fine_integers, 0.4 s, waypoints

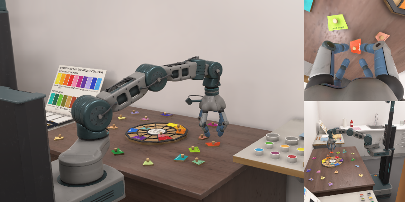R 718 -72 917, 1 -2 -100, 99 -12 2, 50, tips 0 -35 157, 35 0 157, 0 35 157, -35 0 157. Base. Camera -790 -1042 1508, 73 63 -25, 64 -76 -5
71840,-7243,91700,23320,20724,-12,5027,0,-3462,15737,3464,0,15748,0,3465,15743,-3469,0,15739,0,0,0

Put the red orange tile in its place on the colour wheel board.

71833,-7218,90407,22840,21505,37,5043,0,-3492,15732,3475,0,15743,0,3474,15738,-3479,0,15733,10,1,0
